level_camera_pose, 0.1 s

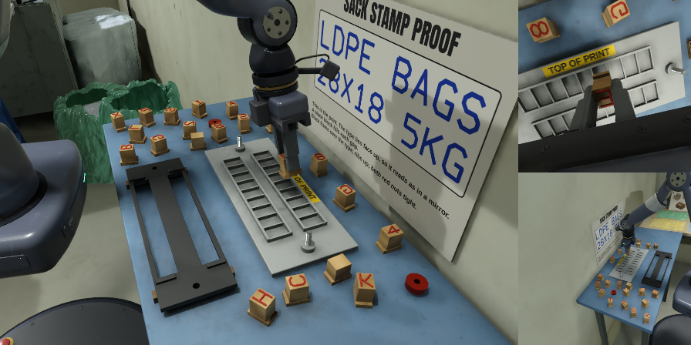R 48 374 553, 17 98 -12, 36 -18 -91, 21. Camera 460, 0 59 81, 100 1 0
R512594388517598488536482409021

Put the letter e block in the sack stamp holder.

R512595388516598487536482409010
